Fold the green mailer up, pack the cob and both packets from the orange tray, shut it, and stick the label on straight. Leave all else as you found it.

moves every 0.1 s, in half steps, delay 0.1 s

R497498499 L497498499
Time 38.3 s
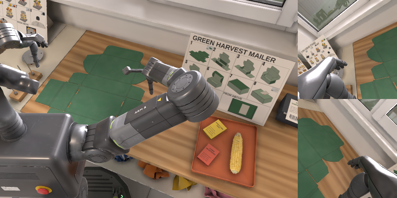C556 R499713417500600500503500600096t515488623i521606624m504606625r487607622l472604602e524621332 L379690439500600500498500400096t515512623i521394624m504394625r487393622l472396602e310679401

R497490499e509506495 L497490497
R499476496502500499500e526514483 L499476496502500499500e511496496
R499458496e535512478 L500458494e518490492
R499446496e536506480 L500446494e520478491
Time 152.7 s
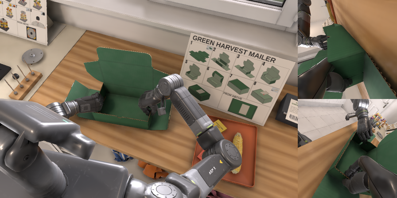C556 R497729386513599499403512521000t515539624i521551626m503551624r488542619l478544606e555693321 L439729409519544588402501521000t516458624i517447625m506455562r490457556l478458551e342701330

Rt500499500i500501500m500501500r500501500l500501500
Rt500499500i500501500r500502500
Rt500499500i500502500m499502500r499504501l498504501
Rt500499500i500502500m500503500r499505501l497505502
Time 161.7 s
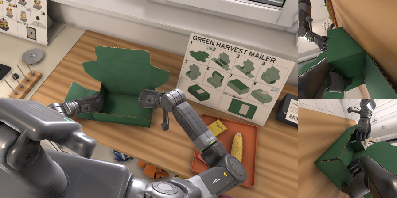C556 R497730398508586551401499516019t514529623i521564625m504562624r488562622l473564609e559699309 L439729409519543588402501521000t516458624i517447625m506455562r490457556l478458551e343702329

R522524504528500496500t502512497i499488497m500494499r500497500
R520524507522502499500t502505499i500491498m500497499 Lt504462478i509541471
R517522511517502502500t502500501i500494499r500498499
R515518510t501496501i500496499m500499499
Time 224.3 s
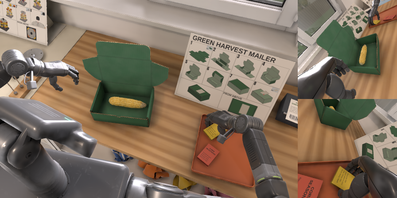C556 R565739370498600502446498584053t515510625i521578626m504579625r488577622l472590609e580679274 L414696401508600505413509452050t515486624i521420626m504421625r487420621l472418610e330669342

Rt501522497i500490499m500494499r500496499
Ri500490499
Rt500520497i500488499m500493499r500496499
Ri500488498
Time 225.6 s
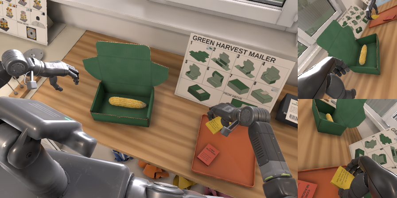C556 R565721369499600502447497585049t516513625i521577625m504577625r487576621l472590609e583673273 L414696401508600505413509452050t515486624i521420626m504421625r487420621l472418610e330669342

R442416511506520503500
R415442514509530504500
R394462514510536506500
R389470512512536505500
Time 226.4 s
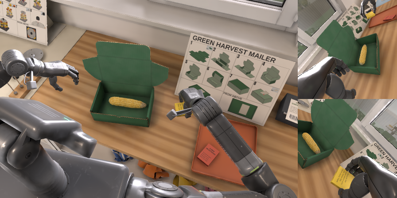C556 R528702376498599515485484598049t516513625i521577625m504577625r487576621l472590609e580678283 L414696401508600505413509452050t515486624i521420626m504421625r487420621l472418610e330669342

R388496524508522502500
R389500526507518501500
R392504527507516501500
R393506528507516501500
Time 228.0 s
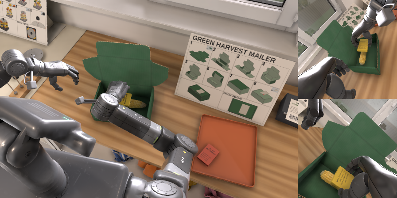C556 R463711395504596526515474595049t516513625i521577625m504577625r487576621l472590609e524704331 L414696402508600505413509452050t515486624i521420626m504421625r487420621l472418610e330669343

R501500497
R503500496
Rt498521496i499490498r501497500
hold
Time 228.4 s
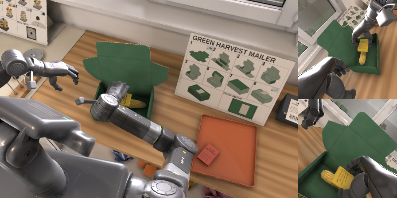C556 R463711395504596526515474595049t516513625i521577625m504577625r487576621l472590609e524704331 L413696402508600505413509452050t515486624i521420626m504421625r487420621l472418610e330669342

hold
R498518496485500501500
R497538495471500504500
R497554495466500505500t501521497
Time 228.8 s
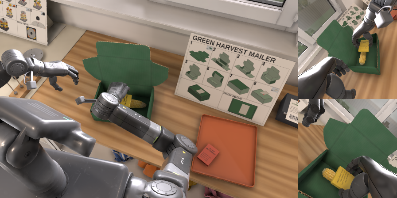C556 R463714395503598519515481597049t514513624i520577625m504577625r488577622l472590609e523704331 L413696402508600505413509452050t515486624i521420626m504421625r487420621l472418610e330669342

R499560494466500505500
R499560494468500504500
R500556496477500503500
R500542500492500502500
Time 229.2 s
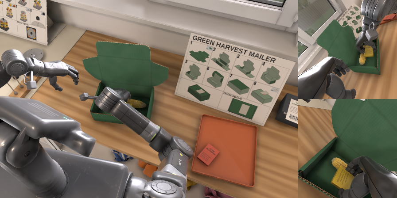C556 R462727393499600495516505599049t514513624i520577625m504577625r488577622l472590609e520706330 L413696402508600505413509452050t515486624i521420626m504421625r487420621l472418610e330669342

R501526506507500501500
R505512513515502499500e512500496
R506506520519502497500
R507502521519500497500
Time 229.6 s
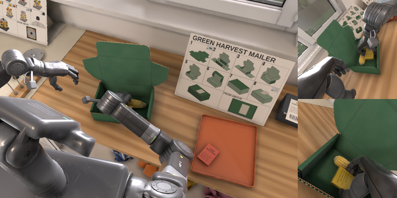C556 R462732395499600498516502599049t515513624i520577625m504577625r488577622l472590609e520708328 L413696402508600505413509452050t515486624i521420626m504421625r487420621l472418610e330669342

R503502519512498498500
R480504506500500500500
R457506491490500503500
R449510485484500504500
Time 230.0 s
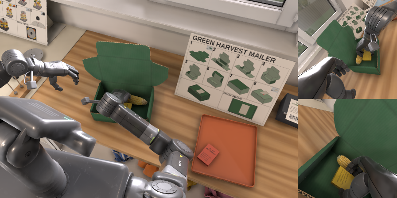C556 R460734398501600505516495599049t515513624i520577625m504577625r488577622l472590609e520708328 L414696402508600505413509452050t515486624i521420626m504421625r487420621l472418610e330669342

R455516488483500502500
R474520494489500501500
R492522498t502521497i500490499r500497500
R501514497
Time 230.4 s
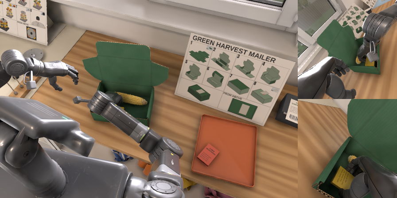C556 R452738396499600495516505599049t515513624i520577625m504577625r488577622l472590609e512708330 L413696402508600505413509452050t515486624i521420626m504421625r487420621l472418610e330669342

hold
hold
hold
R502500499498500501500t500511499i500494499m500497499r500498500
Rt500499500i500499500m500499500r500499500
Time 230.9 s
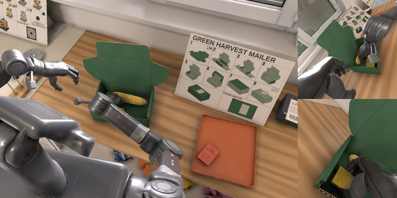C556 R452739396499600496516504599049t516513624i520578625m504577625r488576622l472590609e511708329 L413696402508600505413509452050t515486624i521420626m504421625r487420621l472418610e330669342

Ri500501500m500501500r500501500l500501500
Rt500499500i500502500m500502500r500502500l500502499
R501498497t500499500i500503500m500503500r500503500l500503499
Rt500498500i500503500m500503500r500503500l500504499
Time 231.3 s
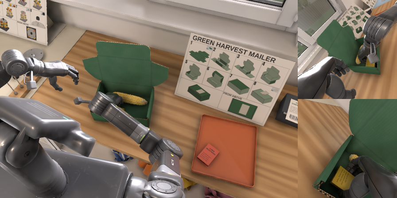C556 R452739396499600495516505599054t516510624i520579625m504579625r488578622l473590609e511708329 L413696402508600505413509452050t515486624i521420626m504421625r487420621l472418610e330669342

Rt500495500i500507500m500507500r500509500l499507497
Rt499497500l500504498
Rt499499500l500502499
Rl499500500
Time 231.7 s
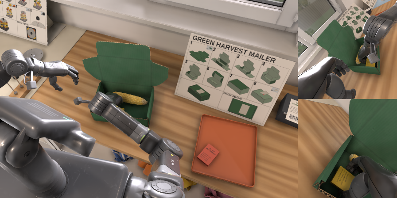C556 R452739396499600495516505599063t516507625i520586625m504585625r488586622l473593608e511708329 L413696402508600505413509452050t515486624i521420626m504421625r487420621l472418610e330669342

R502482499l499500500
R504456498502500499500l499499500
R505428497509500500500l500499500
R504408498521500498500l500499500e510478522
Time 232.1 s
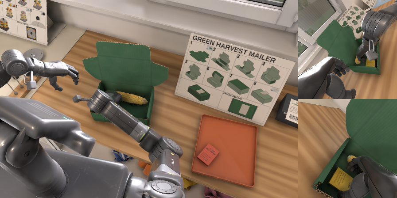C556 R452735396499600495516505599064t515507625i520587625m504586625r488587622l473590609e511707330 L413696402508600505413509452050t515486624i521420626m504421625r487420621l472418610e330669342

R504404498531500495500
R503420496536500494500
R513434491530498497500l499502499
R534442484521496498500
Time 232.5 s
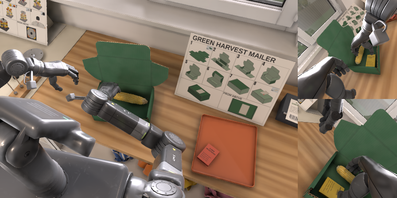C556 R453716397502598518516482597064t515507625i520587625m504586625r488587622l474585610e514704334 L413696402508600505413509452050t515486624i521420626m504421625r487420621l472418610e330669342

R562452480511492499500
R588468478502488499500l499505499e588494482
R602480475496486500500e604492469
R607484472494484501500l499503499
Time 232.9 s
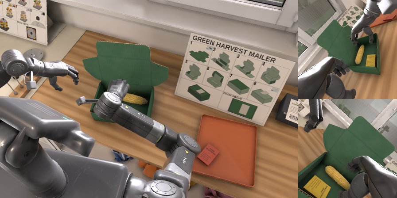C556 R467707393502597525509475596064t515507625i520587625m504586625r488587622l473586610e526703332 L413696402508600505413509452050t515486624i521420626m504421625r487420621l472418610e330669342

R607488467496484500500l499503499
R605490466496484500500l499502499
R603492467495482498500l499503499
R605492466495482498500
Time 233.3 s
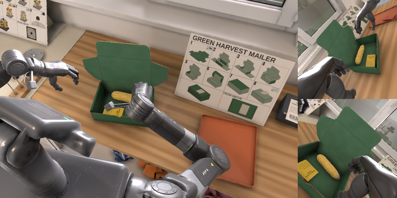C556 R486705386499598522499478598064t515507625i520587625m504586625r488587622l473587610e548701319 L414696402508600505413509452050t515486624i521420626m504421625r487420621l472418610e330669342

R604494462493480499500e604452410
R604496457493478499500e603438399
R601496452495476498500
R596498446494472497500
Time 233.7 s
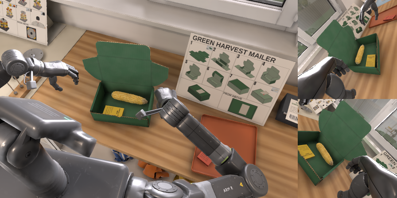C556 R508704378497598517484483597064t515507625i520587625m504586625r488587622l473586610e569691300 L414696402508600505413509452050t515486624i521420626m504421625r487420621l472418610e329669342

R594500443492470498500
R591504442492468498500
R589506438492466498500
R586506436492466498500
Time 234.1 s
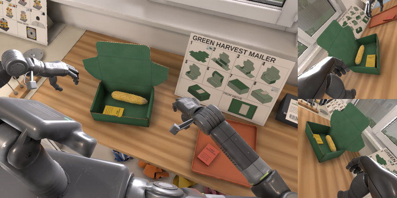C556 R527705366496599512463488592064t515507625i520587625m504586625r488587622l473586610e583671275 L414696401508600505413509452050t515486624i521420626m504421625r487420621l472418610e329669342

R585508434491464496500
R586510436493464495500
R581520443494466497500
R576536448494468497500
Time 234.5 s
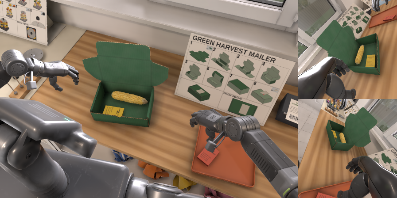C556 R545706351497600505440494580064t515507625i520587625m504586625r488587622l473586610e585640260 L414696401508600505413509452050t515486624i521420626m504421625r487420621l472418610e330669342

R553560460495476498500
R525588480
R506582494
R500544500
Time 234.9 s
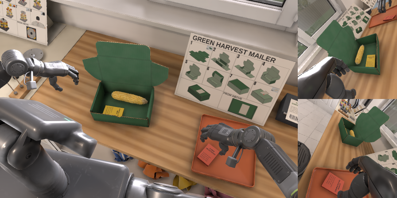C556 R556722343498600502428497569064t515507625i520587625m504586625r488587622l473586610e584638258 L414696401508600505413509452050t515486624i521420626m504421625r487420621l472418610e329669342

hold
hold
hold
hold
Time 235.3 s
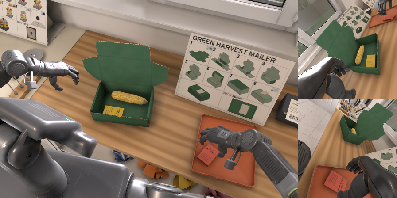C556 R556725343498600502428498569064t515507625i520587625m504586625r488587622l473586610e585641260 L414696401508600505413509452050t515486624i521420626m504421625r487420621l472418610e330669342

hold
R499498503
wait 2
R498498501
hold
R498504501t500498500i501502500m500503500r500502500l499505498
R500528500500498500500
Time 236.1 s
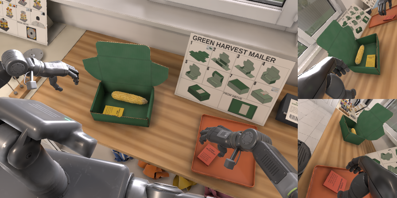C556 R556724343498600502428498569064t515507625i520587625m504586625r488587622l473586610e585642260 L414696401508600505413509452050t515486624i521420626m504421625r487420621l472418610e330669342

R499554498t500498500
R497558499i500501500
R498546501
R500536500
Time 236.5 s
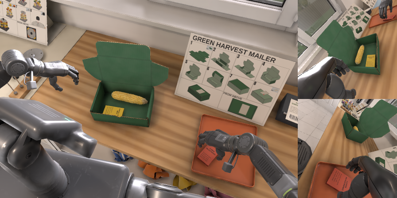C556 R556733343498600501427498569068t515505625i521588625m504589625r488589622l473587610e585648261 L414696401508600505413509452050t515486624i521420626m504421625r487420621l472418610e330669342

R500528500
R500514500
hold
hold
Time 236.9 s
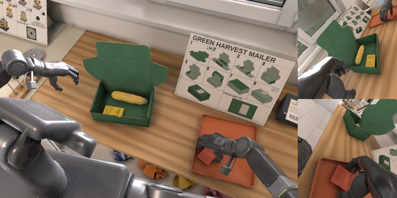C556 R556739343498600501427498569069t515505625i521589625m504589625r488589622l473587610e585652262 L414696401508600505413509452050t515486624i521420626m504421625r487420621l472418610e330669342

hold
Rt500504500i500495500m500495500r500496500l500499499
Rl500499499
Rt500504500i500495500m500495500r500496500l499500499
Rt500504500i500495500m500495500r500495500l499502499
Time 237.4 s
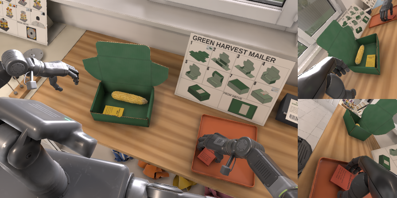C556 R556739343498600501427498569062t515508625i521584625m504585625r488586622l474583611e586652262 L414696401508600505413509452050t515486624i521420626m504421625r487420621l472418610e330669342

R499500503t500504500i500495500m500495500l499503498
Rt500504500i500495500m500495500r500495500
Rt500505500i500495500m500495500r500495500l499508498
Ri500495500m500495500r500495500
